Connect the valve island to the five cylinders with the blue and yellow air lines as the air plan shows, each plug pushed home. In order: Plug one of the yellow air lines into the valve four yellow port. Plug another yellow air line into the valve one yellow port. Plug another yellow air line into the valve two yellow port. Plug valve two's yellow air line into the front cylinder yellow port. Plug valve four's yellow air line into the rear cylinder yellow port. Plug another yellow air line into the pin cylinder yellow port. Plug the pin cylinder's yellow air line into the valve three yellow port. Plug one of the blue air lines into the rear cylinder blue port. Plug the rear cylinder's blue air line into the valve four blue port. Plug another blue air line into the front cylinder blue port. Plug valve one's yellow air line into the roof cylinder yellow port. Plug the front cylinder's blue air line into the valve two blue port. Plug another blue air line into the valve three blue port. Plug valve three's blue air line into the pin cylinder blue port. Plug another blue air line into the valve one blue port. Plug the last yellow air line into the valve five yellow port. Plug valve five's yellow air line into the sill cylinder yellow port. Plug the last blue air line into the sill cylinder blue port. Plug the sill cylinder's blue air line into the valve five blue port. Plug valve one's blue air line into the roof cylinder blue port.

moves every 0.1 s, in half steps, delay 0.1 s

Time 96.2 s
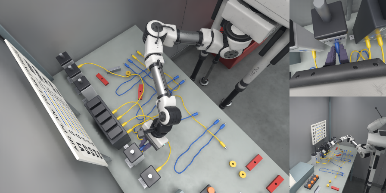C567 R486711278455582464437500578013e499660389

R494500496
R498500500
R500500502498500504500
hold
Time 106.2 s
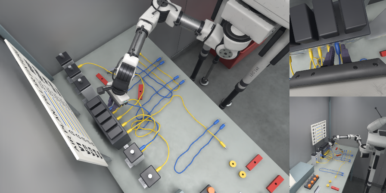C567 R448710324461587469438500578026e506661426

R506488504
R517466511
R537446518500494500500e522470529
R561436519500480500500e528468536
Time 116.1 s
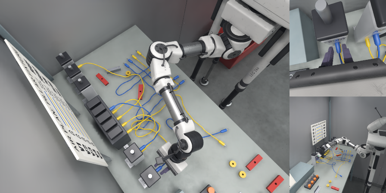C567 R504710257457584466438500578026e503661364

R551442529500484500500e501466528
R574456534500468498500e496474542
R596484537502446498500e487500551
R610510538502430498500e483524551
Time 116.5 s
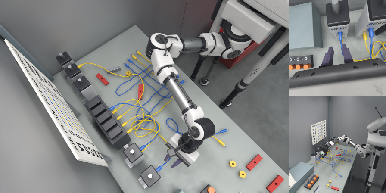C567 R516700264463584459426500567026e503656370

R614526538502420498500e481540547
R616534538504418498500e482546539
R618536538504418498500e485550527
R620534540502418498500e489552515
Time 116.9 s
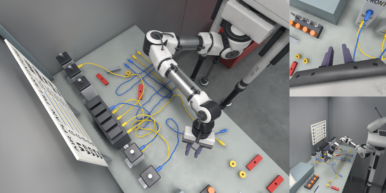C567 R540705272490585448402499518026e499662379

R618532542502416498500e492550508
R618532542502416500500e497546490
R618534544502416500500e499546478
R608544542504422500500
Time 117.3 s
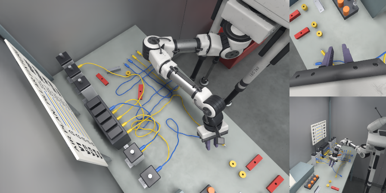C567 R564712281520586453409499459026e498672381

R594556539502432500500
R569562528502450500500
R537560516502472500500e503534484
R514544507
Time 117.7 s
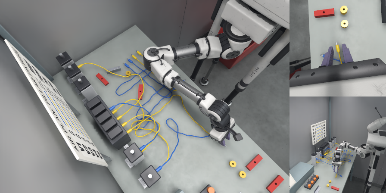C567 R581723288537587467434500425026e498682374

R504520502500498500500
R500504500
hold
hold
R498516500
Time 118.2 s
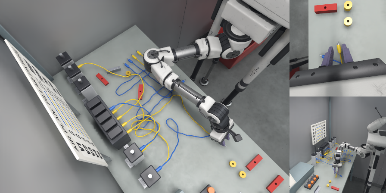C567 R582727289538587468436500423026e498685373

R498530502
R498540502
R500540502
R500536500
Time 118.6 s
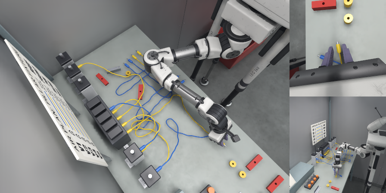C567 R582732289538587468436500423026e498688374

R500528500500502500474
R500516500
R500506502500500500500
hold
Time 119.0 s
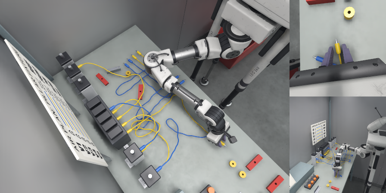C567 R582738289538587468435500424024e499691375

hold
hold
R500496500e498488500
R498472500
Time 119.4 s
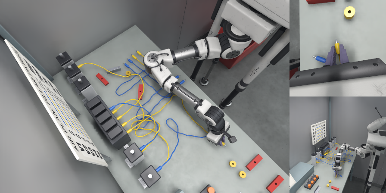C567 R582738289538587468435500424012e499691375

R494444502500504500500
R481410513500510500500
R467386522500516500500
R454374530500522500500
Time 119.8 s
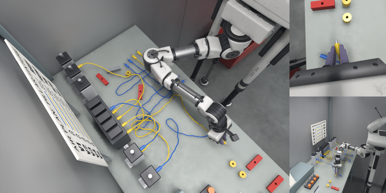C567 R580727290537587466433500426012e498685376

R444374529500526498500e497434562
R432378528500528498500e500432572
R422382528500528500500
R414388529502528500500
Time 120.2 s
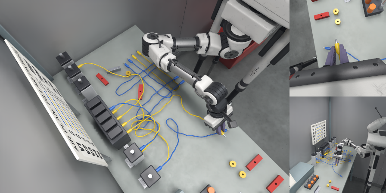C567 R569701296531586460421500439012e497672389

R408390529502528500500e511456563
R406392529500530500500e515454561
R404392531500530500500e517456555
R404392531500530500500e518458545
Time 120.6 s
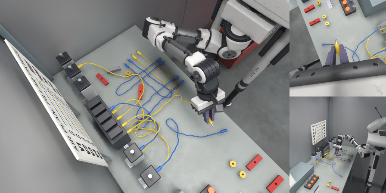C567 R550678302522587455410500456012e499663402

R402394531500530500500e520454539
R400400535500532500500e522454539
R396408543500532500500e524458537
R387424550500534500500e524468541
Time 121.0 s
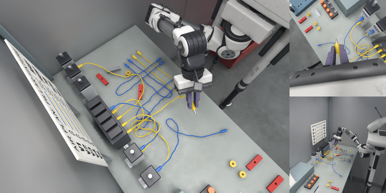C567 R530656308512586451403500477012e503654411

R381440556500536500500e522476543
R376460564500536502500e520486545
R374476569502536502500e520496547
R374494575502538502500e520502547
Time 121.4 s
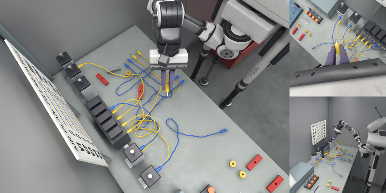C567 R506643320500586450400501501012e507649420

R375506581500536500500e518510547
R377512584500536500500e516514545
R377514584500536500500e514512537
R379518584502536502500e512510531
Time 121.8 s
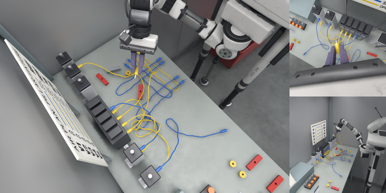C567 R480643336487586451404501527012e511651430

R383526586502536502500e511510527
R387538586500534502500e510516529
R393552586500534502500e507528528
R403572583500532500500e508536532
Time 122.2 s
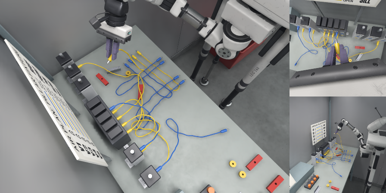C567 R456648354475587456413501550012e513653436

R418590580502530500500
R432606574502526502500
R444614567500522502500
R455620562500520500500e514568537
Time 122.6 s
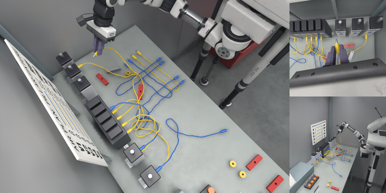C567 R438666370466587463426500567012e515663443

R461622558500518500500e518562535
R469622552500514500500e522564533
R476624543500510500500e519568527
R480624529502506500500e515568517
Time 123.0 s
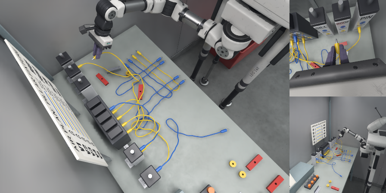C567 R429691382462586467435500576012e518677450

R483618515e512564509
R476604499500502500500e500554494
R467586484e487542479
R465562474e481528473
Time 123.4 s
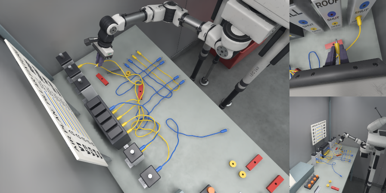C567 R425715386461587469437500578012e520690452

R471542476e481516475
R483520485
hold
hold
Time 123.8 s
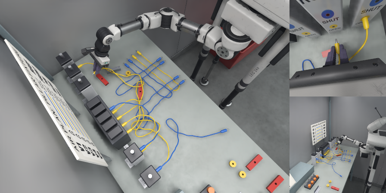C567 R419725382461587469438500578012e517694447

hold
hold
R485500487498500502500
R469498476498500504500
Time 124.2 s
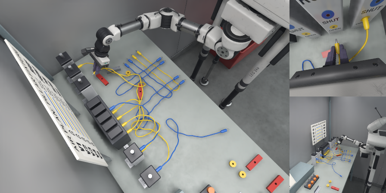C567 R419725382461587469438500578012e517694447

R465500472498500504500
R467500476498500504500
R473500481
R477498483
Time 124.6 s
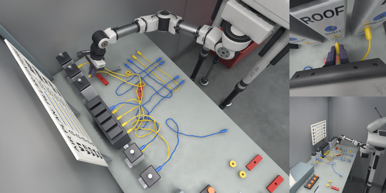C567 R413725377459585467438500578012e512695441

R479498485
R479498485e487488481
R481498487
R488498493
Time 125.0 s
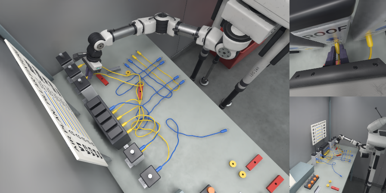C567 R409725374460586467437501578012e509693437

R494498498
R500498502
hold
hold
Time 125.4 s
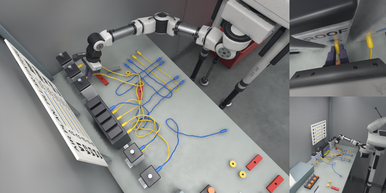C567 R409725374460585467437500578012e510693437

R500498502500500502514
hold
hold
hold
hold
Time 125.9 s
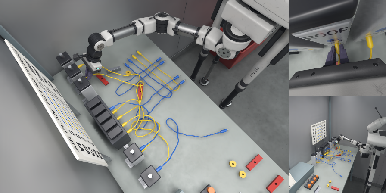C567 R409725374459585467437500578014e510693438

hold
R502498500
R510480507
R523458513
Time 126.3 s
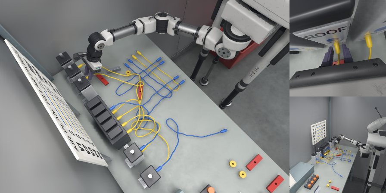C567 R409724374458585467438500578026e510693438

R543440514500494500500
R564436505500484500500e524476539
R585454484500470498500e528488540
R604476463500458498500e526506533
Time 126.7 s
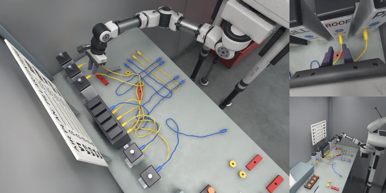C567 R419713376461585464432499573026e514690444

R615494448500448498500e523520525
R617502442500444498500e519522519
R617506440500444498500e513524511
R617506438500444498500e510522507
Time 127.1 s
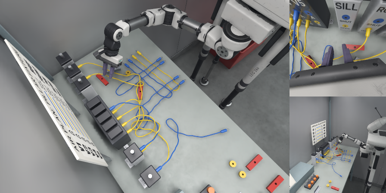C567 R443711366476585453411499545026e519692450

R619506438500444498500e506520502
R621508440500444498500e502524496
R623506442500442498500e497522490
R623504442500442498500e493518488
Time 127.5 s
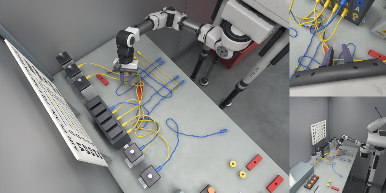C567 R468712354496585448400499507026e521697451

R623504444500444498500e487514481
R623504444500444498500e481510475
R621506446500442500500e476508467
R619506446500442500500e470506458
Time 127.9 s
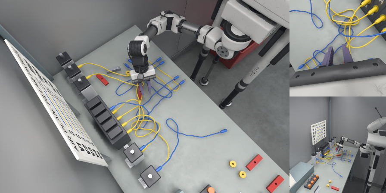C567 R493713343516586451405500468026e518700448

R619506446500444498500e466506452
R619504448502446498500e463504444
R619504450500446500500e461504434
R617504450500444500500e458496424
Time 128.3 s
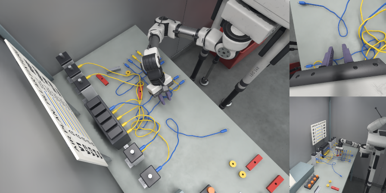C567 R518714333534586462425500434026e512701438

R615506450500444500500e457494412
R615506452500446500500e459492404
R615506452500446500500e464496390
R615504452500446498500e468494378
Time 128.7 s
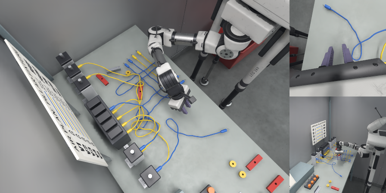C567 R542715323545586478457500410026e503700421

R615504452500446498500e475490370
R613506452500446500500e483486363
R611506452500446500500e496486354
R609508452500446500500e508492352
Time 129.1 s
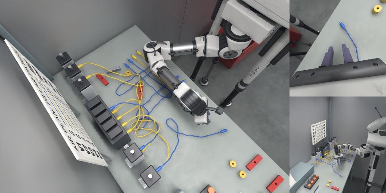C567 R566716313550587498496500400026e498697394

R600522457498450500500e519498367
R586536463498458500500
R553546477500474500500
R525546489500488500500
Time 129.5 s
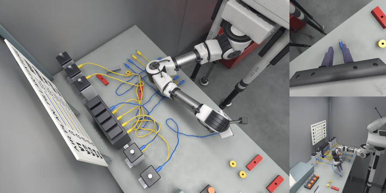C567 R585722305548587515529500404026e502696365

R506530498
hold
hold
hold
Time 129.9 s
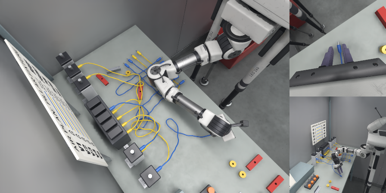C567 R587727304547587516532500405026e503700362

R498516498
R498532498
R500542500e501518510
R500540500e499516512
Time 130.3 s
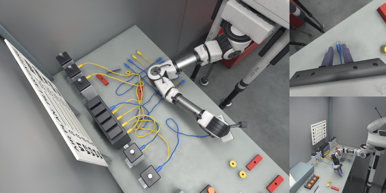C567 R587731304547587516532500405026e504702362

R500536500e502516508
R500530500500500500474e502516506
R500518500
R500506500
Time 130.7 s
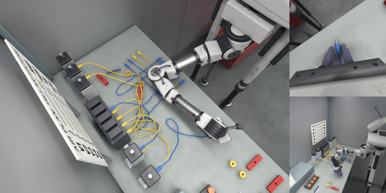C567 R587738304548587516532500405026e504705364

hold
hold
hold
R500496500
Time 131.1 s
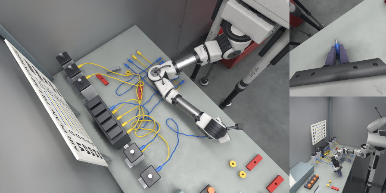C567 R587738304547587516532500405012e504706364

R500476498500504500500
R498450498500510500500
R490420493500532500500e485460515
R477402489500554500500e476448539
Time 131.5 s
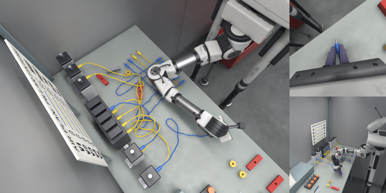C567 R587732304548587513526500403012e504704364

R449400487500566500500e475444559
R423406488500568498500e476450577
R406408489500566498500e480450583
R398408493500562500500e486446579
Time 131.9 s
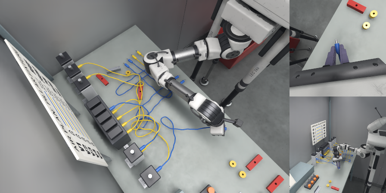C567 R575711301549586490479500402012e499692375

R394408494500562500500e492444574
R392412494500564500500
R388418498500566500500
R382426504500570500500e506444576
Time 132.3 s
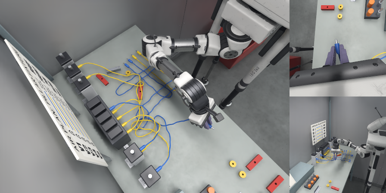C567 R552692299540586469438500422012e496681391

R375442515500578500500e513442587
R370460525500586502500
R374488537500588502500
R379514550500588500500e529478596
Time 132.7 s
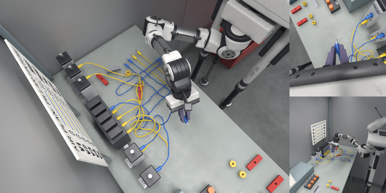C567 R526681303516586452405500468012e499670408

R385536558500588500500e533482594
R389548562500588500500e534484578
R393554558500588500500e529486560
R395558552502584500500e522484541
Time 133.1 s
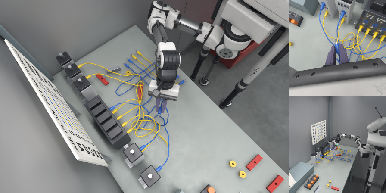C567 R502689314485586452405501531012e505667427

R398562537502574502500
R405564519502562502500
R418564498500544500500
R435560481500526500500
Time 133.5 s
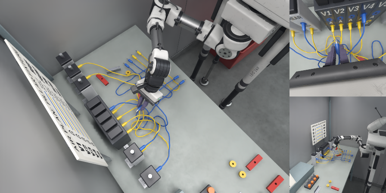C567 R481702321464587466432500573012e507665431

R451548473e482518465
R467536474e487512475
R483520485
R494508494500500500500
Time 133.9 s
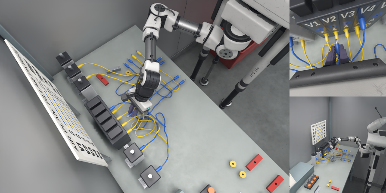C567 R472711316461587469437500578012e504669425

hold
hold
hold
hold
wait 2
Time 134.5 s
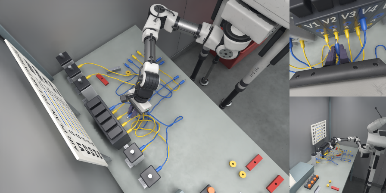C567 R471712316461587469438500578012e503669424

hold
R487498487
R473498477
R469500472502500498500
R469500474
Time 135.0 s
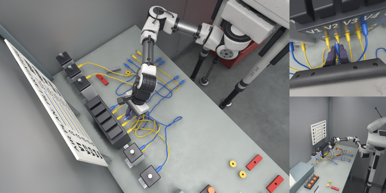C567 R468711313461587469438500578012e502670421

R473498479
R475500481e495494482
R479500483e495494480
R479498483
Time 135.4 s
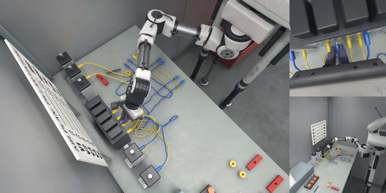C567 R463711309462588470438500578012e501669416

R483498485
hold
R496498496
R502498500
